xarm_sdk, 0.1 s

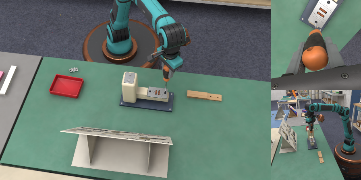R 727 360 250, 0 -1 -100, -71 -70 1, 33. Camera 1519 351 1295, -54 -9 -83, -14 99 -2
arm.set_servo_cartesian([726.7, 360.4, 249.7, 179.6, -0.2, -45.6])
arm.set_gripper_position(254)

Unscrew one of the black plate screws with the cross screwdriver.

arm.set_servo_cartesian([725.6, 359.1, 250.1, 180.0, 0.0, -79.6])
arm.set_gripper_position(183)
